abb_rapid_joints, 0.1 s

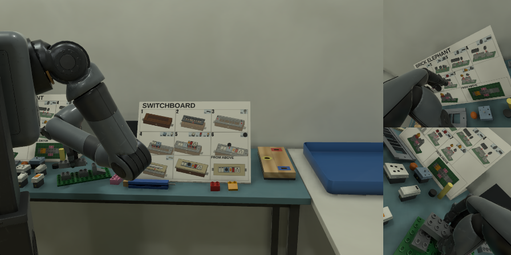R joints -9 29 -25 123 -1 -73 41, 470 -219 822, -1 0 -100, 99 -11 -1, 25, tips 17 27 123, 26 69 125, 6 69 125, -14 43 56. L joints 95 37 -79 82 -114 72 -109, 604 -58 1044, 0 0 -100, -100 0 0, 96, tips 17 13 122, 29 -106 123, 6 -107 125, -18 -107 121. Torso joints 673. Base. Camera -830 -177 1286, 89 -36 -27, -38 -92 -3
T_ROB_R: MoveAbsJ [-9.2,28.7,-25.0,123.3,-1.2,-72.6,40.5], vmax, fine, tool0;
T_ROB_R: g_MoveTo 24.9;
T_ROB_R: Set_thumb [17.1,27.5,123.1];
T_ROB_R: Set_index [25.5,69.0,124.5];
T_ROB_R: Set_middle [5.6,68.7,124.5];
T_ROB_R: Set_ring [-13.6,43.1,56.1];
T_ROB_L: MoveAbsJ [94.8,36.6,-79.5,82.4,-114.2,72.5,-109.2], vmax, fine, tool0;
T_ROB_L: g_MoveTo 96.0;
T_ROB_L: Set_thumb [16.8,12.6,122.0];
T_ROB_L: Set_index [29.1,-106.0,123.5];
T_ROB_L: Set_middle [5.6,-106.9,124.6];
T_ROB_L: Set_ring [-18.0,-107.0,121.0];
Set_torso [672.6];
Set_base [0.0,0.0,0.0];

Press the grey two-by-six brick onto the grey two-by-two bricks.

T_ROB_R: MoveAbsJ [-11.7,31.2,-24.5,125.8,1.8,-70.2,37.0], vmax, fine, tool0;
T_ROB_R: g_MoveTo 10.0;
T_ROB_R: Set_thumb [22.9,65.5,105.1];
T_ROB_R: Set_index [23.6,47.2,117.4];
T_ROB_R: Set_middle [5.6,47.2,115.5];
T_ROB_R: Set_ring [-13.5,43.1,56.0];
T_ROB_L: MoveAbsJ [94.8,36.6,-79.5,82.4,-114.2,72.4,-109.2], vmax, fine, tool0;
Set_base [0.1,0.0,0.0];
